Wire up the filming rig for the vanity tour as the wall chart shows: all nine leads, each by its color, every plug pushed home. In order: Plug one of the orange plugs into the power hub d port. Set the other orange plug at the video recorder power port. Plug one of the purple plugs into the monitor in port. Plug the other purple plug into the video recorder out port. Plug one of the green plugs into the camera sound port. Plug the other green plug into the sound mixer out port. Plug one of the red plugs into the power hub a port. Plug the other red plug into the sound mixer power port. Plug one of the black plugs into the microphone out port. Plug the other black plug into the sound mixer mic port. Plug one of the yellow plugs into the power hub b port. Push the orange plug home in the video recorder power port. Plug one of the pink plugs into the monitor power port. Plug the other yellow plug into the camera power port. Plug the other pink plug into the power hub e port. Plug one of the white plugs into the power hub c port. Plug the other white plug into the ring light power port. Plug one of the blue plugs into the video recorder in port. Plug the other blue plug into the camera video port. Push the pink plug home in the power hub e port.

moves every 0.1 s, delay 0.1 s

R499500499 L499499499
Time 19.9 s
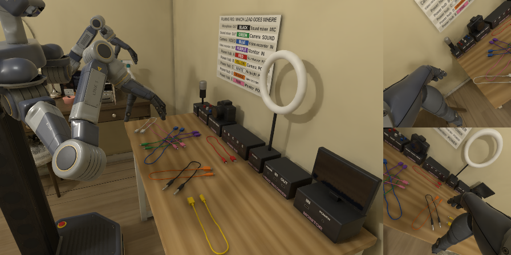C525 R460576437499600500595501530096t515488623i521606624m504606625r487607622l472604602e432579375 L406558592499600499404499470096t515512623i521394624m504394625r487393622l472396602e326561593

B503499500
B512496500
B523491500
B533487500
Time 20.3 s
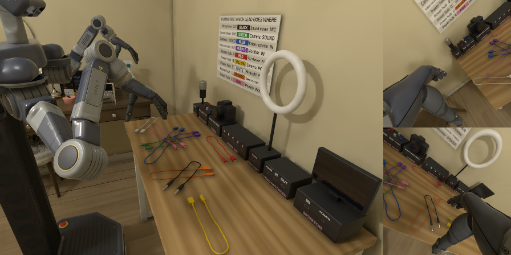C525 R464575437500600499595500530096t515488623i521606624m504606625r487607622l472604602e437579374 L410558592499600499404499470096t515512623i521394624m504394625r487393622l472396602e332561593

B542484500
B549482500
B553481500
B554480500
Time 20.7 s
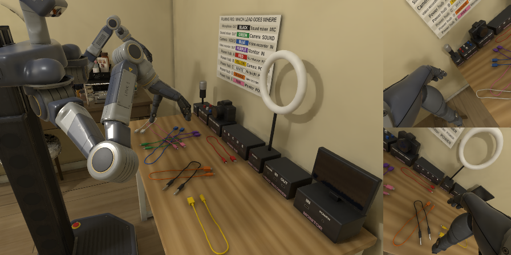C525 R487576435499600500595501530096t515488623i521606624m504606625r487607622l472604602e459579373 L434558590499600499404499470096t515512623i521394624m504394625r487393622l472396602e354561592

B553480500
B550481500
B544484500
B536487500
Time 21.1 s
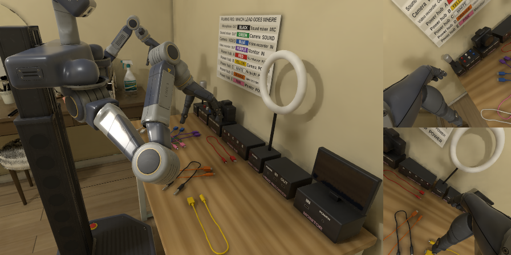C525 R511576434499600500595501530096t515488623i521606624m504606625r487607622l472604602e483579371 L458558588498600499404498470096t515512623i521394624m504394625r487393622l472396602e378561590

B527490500
B516494500
R497498500
hold
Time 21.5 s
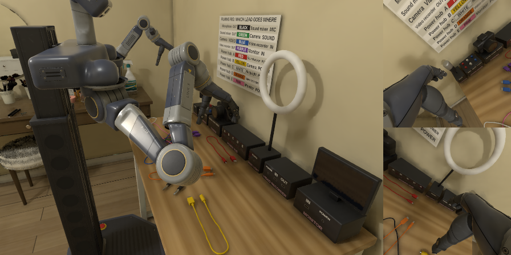C525 R520576433499600500595501530096t515488623i521606624m504606625r487607622l472604602e491579371 L466558588498600499404498470096t515512623i521394624m504394625r487393622l472396602e386561590

hold
hold
hold
hold
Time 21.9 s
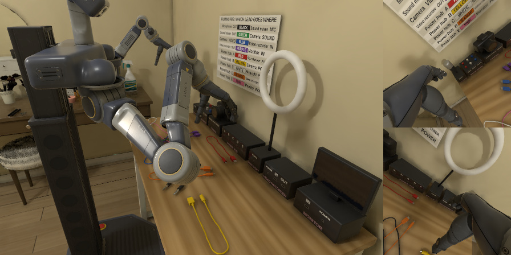C525 R519576434499600500595501530096t515488623i521606624m504606625r487607622l472604602e491579371 L465558588499600499404499470096t515512623i521394624m504394625r487393622l472396602e386561590

hold
hold
hold
hold
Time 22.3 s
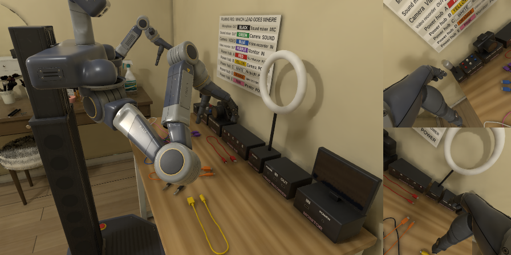C525 R519576434499600500595501530096t515488623i521606624m504606625r487607622l472604602e491579371 L465558588499600499404499470096t515512623i521394624m504394625r487393622l472396602e386561590

hold
Ri499500500m500490500r500497501
Ri497500500m500466493r500476499l501488505
Ri495500500m501445471r501442481l505457504
Ri495500500m502451457r502440455l507437480
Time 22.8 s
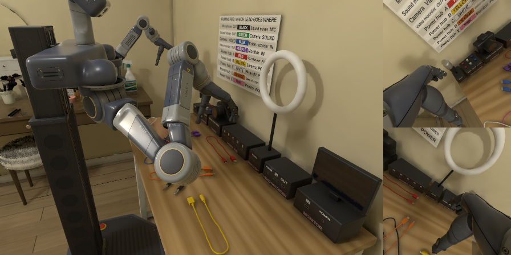C525 R519576434499600500595501530091t515488623i519606624m504582622r487591622l473597606e491579371 L465558588499600499404499470096t515512623i521394624m504394625r487393622l472396602e386561590

Rm502473462r502462451l505450456
Rm501492480l503478458
Rm501497492r501499489
Rm500500495r501500497
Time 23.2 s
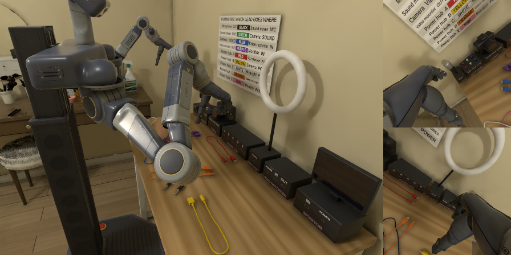C525 R519576434499600500595501530071t515488623i515605624m506544579r489539572l479538565e491579371 L465558588499600499404499470096t515512623i521394624m504394625r487393622l472396602e386561590

Rm500500496r501500498l501500498
Rr500500498l500500498
Rm500500499r500500498l500500498
Rr500500498
Rr500500498l500500499
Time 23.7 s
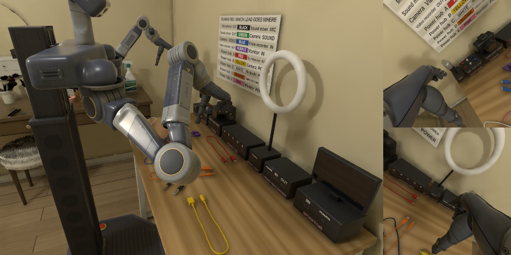C525 R519576434499600500595501530072t515488623i515605624m506543575r490539567l479538560e491579371 L465558588499600499404499470096t515512623i521394624m504394625r487393622l472396602e386561590

Rl500501499
hold
Rr500501499
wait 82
R499497499e500497500 L499496499e501497500
R499490499e500490500 L499489499e501490500
R499481499e501482501 L499481499e501482500
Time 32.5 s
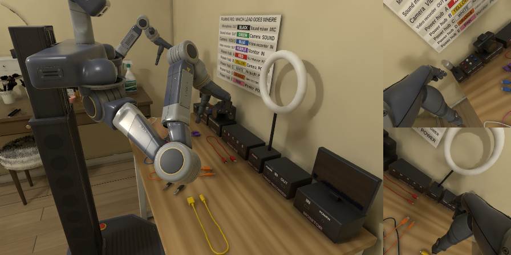C525 R519574434499600500595501530072t515488623i515605624m506543575r490540566l479539560e491577371 L465556588499600499404499470096t515512623i521394624m504394625r487393622l472396602e386559590

R499475499e502477501 L499476499e502477501
R499475499e502477501 L499475499e502477501
R499478500e501478501 L499477499e501478500
R499479500e500479500 L499478499e501479500
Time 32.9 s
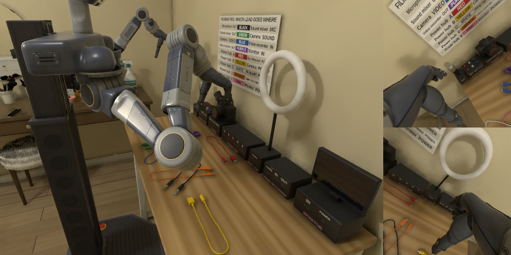C525 R519563434499600500595501530072t515488623i515605624m506543575r490540566l479539560e492567371 L465545588499600499404499470096t515512623i521394624m504394625r487393622l472396602e386549590

R499480499e499480500 L499480499e500480500
R499486499e497485499 L499486499e498484499
R499494499 L499494500
hold
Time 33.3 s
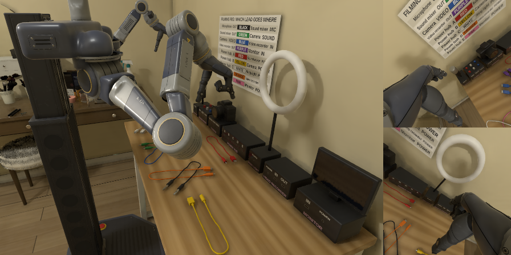C525 R519557434499600500595501530072t515488623i515605624m506543575r490540566l479539560e491561371 L465539588499600499404499470096t515512623i521394624m504394625r487393622l472396602e386542590

L499499499
hold
hold
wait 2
R500499500
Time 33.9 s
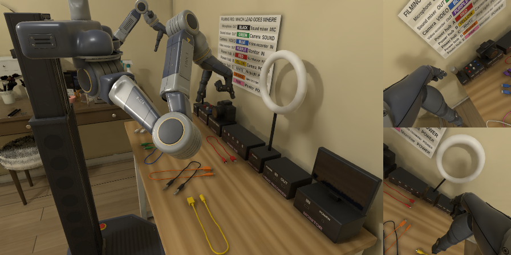C525 R519557434499600500595501530072t515488623i515605624m506543575r490540566l479539560e491561371 L465539588499600499404499470096t515512623i521394624m504394625r487393622l472396602e386542590

R501500503500499499500
R502501506500498498500
R504501509499497498500e502496501
R506502512499495497500
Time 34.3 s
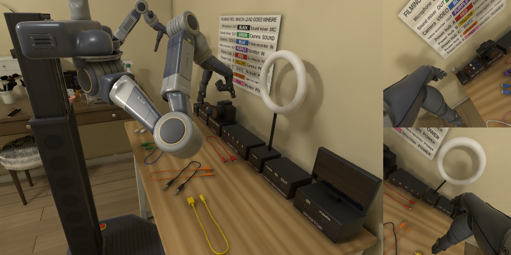C525 R521558436501600499595499532072t515488623i515605624m506543575r490540566l479539560e492560372 L465539588499600499404499470096t515512623i521394624m504394625r487393622l472396602e386542590

R507502515499494496500e503494501
R507504519499494495500e504492501
R508504522498493494500e506492503
R509505524498491493500e506493505
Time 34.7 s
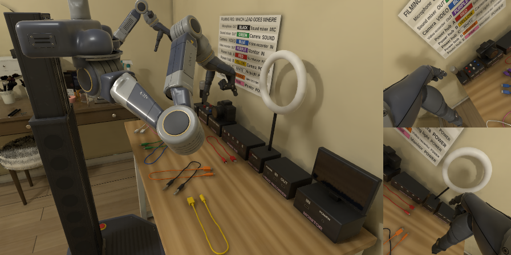C525 R525559445508600497591494542072t515488623i515605624m506543575r490540566l479539560e494557373 L465539588499600499404499470096t515512623i521394624m504394625r487393622l472396602e386542590

R510507527498489493500e506493504
R509509530498488492500e507491505
R508510532498487491500e507490506
R506512534497485490500e507489507
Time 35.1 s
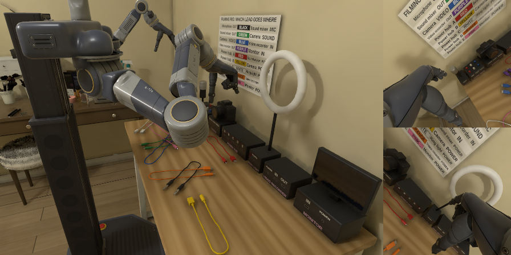C525 R530563458521598495580486558072t515488623i515605624m506543575r490540566l479539560e497552375 L465539588499600499404499470096t515512623i521394624m504394625r487393622l472396602e386542590

R504515536496484489500e508487508
R502518538496482489500e508487509
R499520538496480489500e508487510
R496523537496478488500e507486510
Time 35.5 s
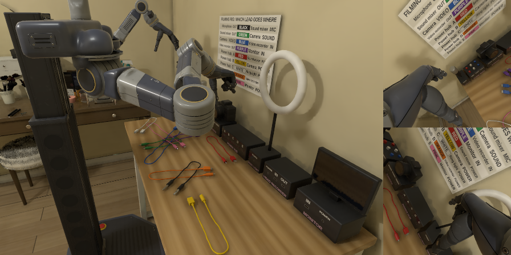C525 R532571475537593496559480578072t515488623i515605624m506543575r490540566l479539560e501546380 L465539588499600499404499470096t515512623i521394624m504394625r487393622l472396602e386542590

R492527536495477488500e508485513
R487530534494475488500e508483513
R482534531494472489500e508483514
R478537526493471490500e507482515
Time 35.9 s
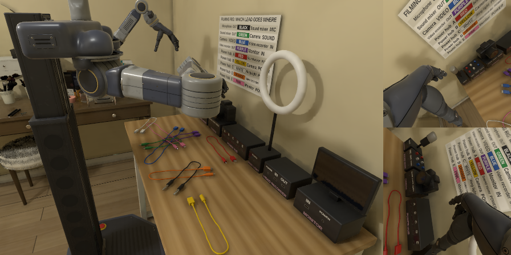C525 R528584492553585505521481596072t515488623i515605624m506543575r490540566l479539560e505538386 L465539588499600499404499470096t515512623i521394624m504394625r487393622l472396602e386542590

R474540520492469491500e506483517
R470541514492467491500e505482517
R469537509494467492500e504481517
R471528506496467493500e503479517
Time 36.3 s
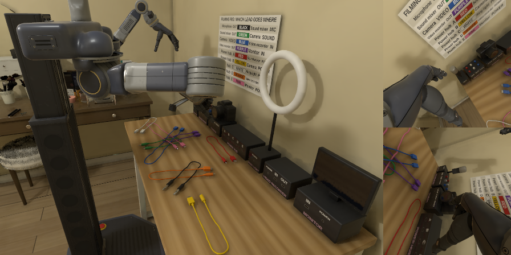C525 R516601500558578523472493596072t515488623i515605624m506543575r490540566l479539560e508530394 L465539588499600499404499470096t515512623i521394624m504394625r487393622l472396602e386542590

R471520504498466494500
R471514501499466495500
R470512496498466496500
R470513489497465497500e501487512
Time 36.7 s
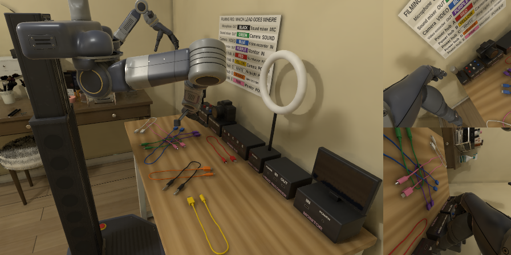C525 R503609502546575548428501569072t515488623i515605624m506543575r490540566l479539560e508523400 L465539588499600499404499470096t515512623i521394624m504394625r487393622l472396602e386542590

R470515480495465498500
R471518469492465500500e500492509
R474518461490465501500
R476517453488464501500e500494511
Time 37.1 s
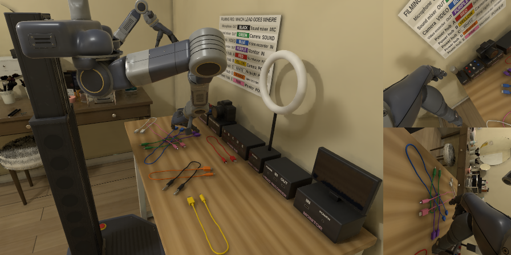C525 R489617490518580557402507521072t515488623i515605624m506543575r490540566l479539560e508519404 L465539588499600499404499470096t515512623i521394624m504394625r487393622l472396602e386542590

R477515447485463500500e501496511
R477514445483462499500e502499514
R481511449484462498500e503503516
R487508457485465496500e503506515
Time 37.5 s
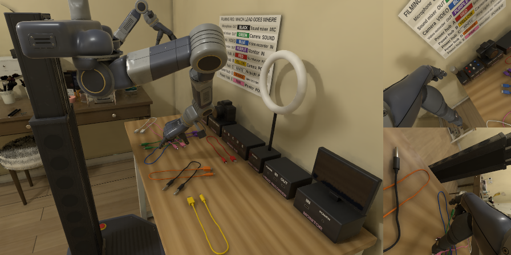C525 R479623467490591540407506463072t515488623i515605624m506543575r490540566l479539560e509518408 L465539588499600499404499470096t515512623i521394624m504394625r487393622l472396602e386542590

R494506464487467494500e503508515
R502505470488469492500e503508515
R509504475489472490500e503508514
R514503479490474488500e503508513
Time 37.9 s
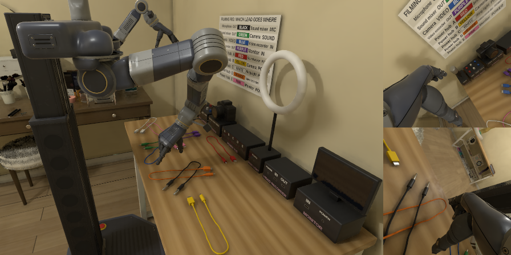C525 R479626452488598516435504424072t515488623i515605624m506543575r490540566l479539560e510521414 L465539588499600499404499470096t515512623i521394624m504394625r487393622l472396602e386542590

R518501484491475487500e502508513
R521499490492477486500e501507513
R523497495494479486500e501507512
R524494499495481486500e501506510
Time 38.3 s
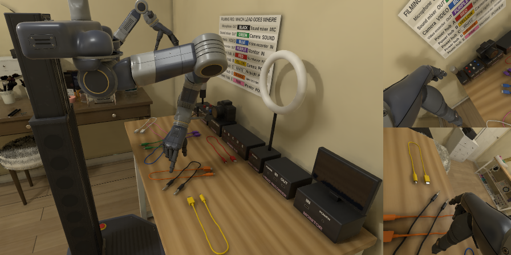C525 R489626446505600502467503406072t515488623i515605624m506543575r490540566l479539560e510524419 L465539588499600499404499470096t515512623i521394624m504394625r487393622l472396602e386542590

R524493502496483485500e500506511
R522493504496485485500e500507511
R520492507497486486500e501506509
R518491509499488487500e500505508
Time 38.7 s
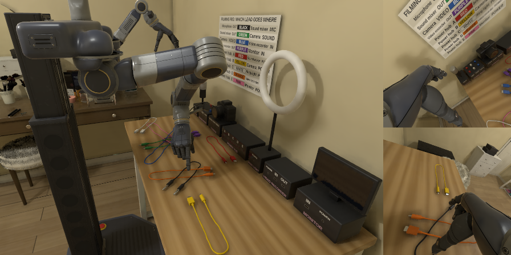C525 R501623448526596499492502400072t515488623i515605624m506543575r490540566l479539560e511527423 L465539588499600499404499470096t515512623i521394624m504394625r487393622l472396602e386542590

R517491509499490488500e500504507
R514491508499491489500e500504506
R512491508500492490500e500503505
R509492508501493492500
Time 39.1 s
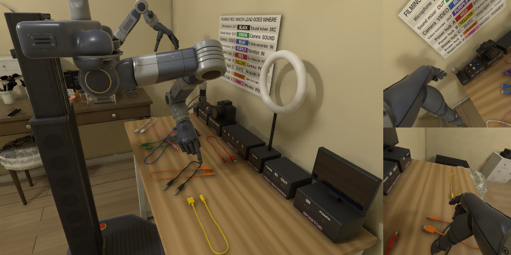C525 R508618452542591503506501400072t515488623i515605624m506543575r490540566l479539560e511528425 L465539588499600499404499470096t515512623i521394624m504394625r487393622l472396602e386542590

R507493506500495493500e500502504
R505495504500496494500
R504496503501498496500
R502497501501499498500e500502500
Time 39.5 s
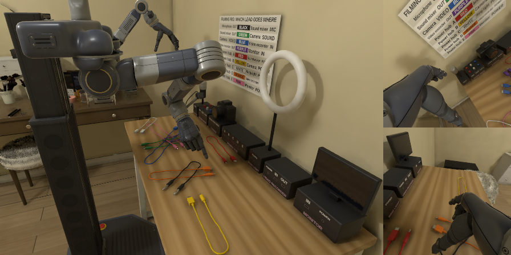C525 R511616455549587506513500401072t515488623i515605624m506543575r490540566l479539560e510528427 L465539588499600499404499470096t515512623i521394624m504394625r487393622l472396602e386542590

hold
hold
hold
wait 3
R499499498
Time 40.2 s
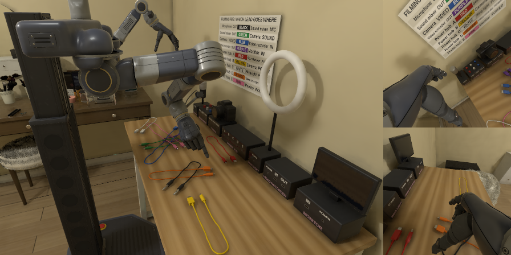C525 R511616455549587507513501401072t515488623i515605624m506543575r490540566l479539560e511529426 L465539588499600499404499470096t515512623i521394624m504394625r487393622l472396602e386542590

hold
hold
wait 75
R500504498t500508502i500486502
R500510498500501500500t500512502i500483502
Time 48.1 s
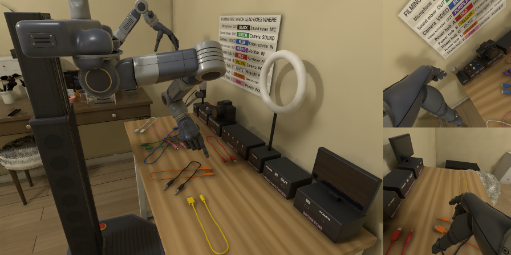C525 R511616455549587507513501401071t515488623i515605624m506543575r490540566l479539560e511529426 L465539588499600499404499470096t515512623i521394624m504394625r487393622l472396602e386542590

R501516499500502500500t500511501i500485501
R501519500500502500500t500511500i500489500
R501520500500502500500t500509500i500489500
R501520500500503500500t500510500i500489500
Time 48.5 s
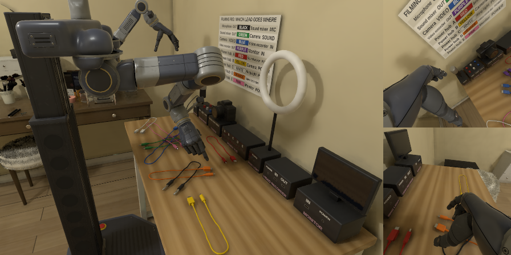C525 R512623455549587505510500401046t515503625i515585626m506543575r490540566l479539560e511535429 L465539588499600499404499470096t515512623i521394624m504394625r487393622l472396602e386542590

R501519499500503500500t500510500i500489500
R501518498500502500500t500509500i500495500
R501515498500502500500t500509500i500494500
R501510498t500509500
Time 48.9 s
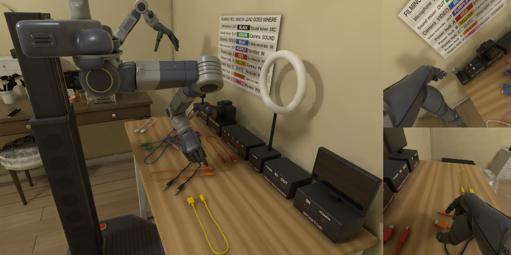C525 R513632455550587503506500400029t515514625i515574626m506543574r490540566l479539560e510541431 L465539588499600499404499470096t515512623i521394624m504394625r487393622l472396602e386542590

R500505498t500502499i500494499l500500499
R499501499501500500500t501514497i502483496m500500498r500500498l500500498
Rt500502499i500498499m500501500r499500500l500500499
Rt501512498i501491498m500500498r500500498l500500499
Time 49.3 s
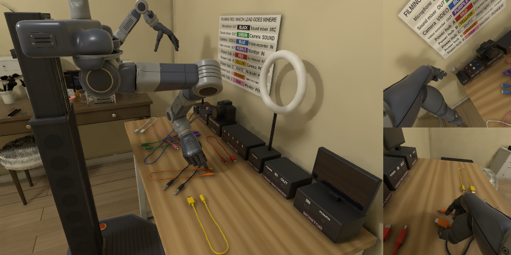C525 R513634454550587503505500400013t516525623i516562624m506543573r490540565l479539559e510542431 L465539588499600499404499470096t515512623i521394624m504394625r487393622l472396602e386542590

Rt499495501i498512502m500500501r500500501l500500501
R500502498t499495501
R501504496
R501506495i500504500
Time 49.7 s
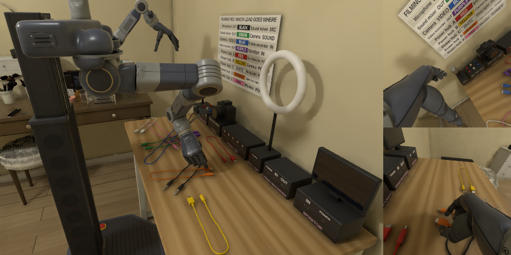C525 R513635454550587503505500400019t515523624i515571625m506543574r490540566l478539559e510542430 L465539588499600499404499470096t515512623i521394624m504394625r487393622l472396602e386542590

R500507496
R500508497
R500508499
R500506499
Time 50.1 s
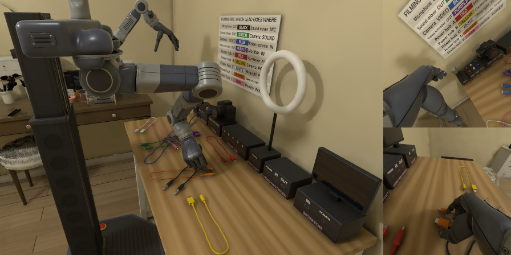C525 R514638453550587503505500400022t515521624i515573625m506543574r490540566l478539560e510545430 L465539588499600499404499470096t515512623i521394624m504394625r487393622l472396602e386542590

R500504499
hold
R500502499
hold
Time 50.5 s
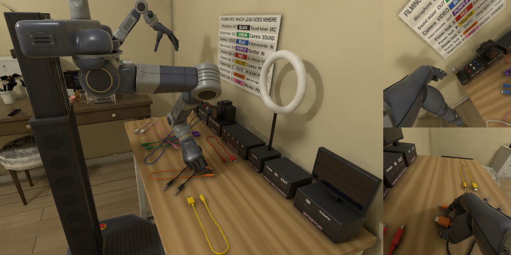C525 R513639453550587503506501400022t516521624i515573625m506543574r490540566l478539560e510545431 L465539588499600499404499470096t515512623i521394624m504394625r487393622l472396602e386542590

Rt499499500
Rt499504500i499497500
R500501500i500496500
R500500500
Rt499504500i500495500
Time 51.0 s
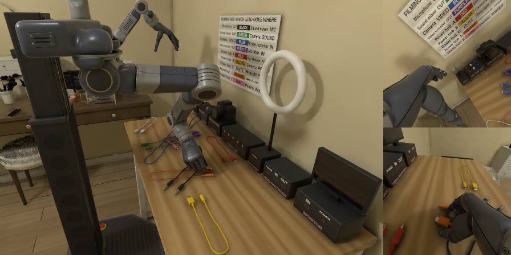C525 R514639453550587503506501400018t516524624i515570625m506543574r490540566l478539560e510545431 L465539588499600499404499470096t515512623i521394624m504394625r487393622l472396602e386542590

Rt500504500i500496500
Ri500496500
Rt499504500i500495500
Rt499504500
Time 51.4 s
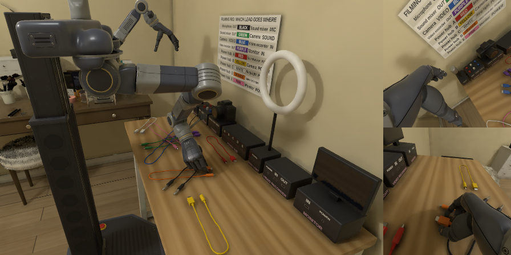C525 R514639454550587503505501400013t516526624i515566625m506543574r490540566l478539560e510545431 L465539588499600499404499470096t515512623i521394624m504394625r487393622l472396602e386542590

Rt499505500i500495500
Rt499505500i500495500
Rt499505500i501495500
Rt499502500i500498500
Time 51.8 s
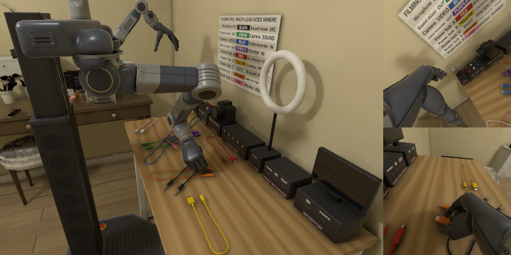C525 R514639454550587503505501400008t516529625i515561626m506543574r490540566l478539560e510545431 L465539588499600499404499470096t515512623i521394624m504394625r487393622l472396602e386542590

Rt500516495i502486495m500500499r500500499l501500499
Rt502530487i505472487m500500497r500500497l501500497
Rt504540480i508464479
Rt502532485i506470484m500500497r500500497l501500497
